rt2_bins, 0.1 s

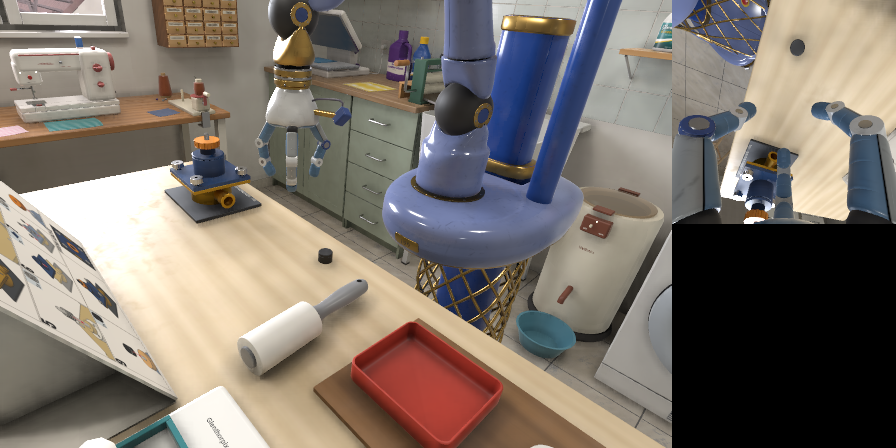R 407 -99 140, 0 0 -100, 99 -12 0, 71, tips 0 -44 147, 38 22 146, -38 22 146. Base. Camera 801 448 410, -60 -64 -48, -75 65 6

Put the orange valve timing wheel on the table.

0 130 114 134 128 128 128 126 128 128 128 128 128 128 128 128 128 128 128 128
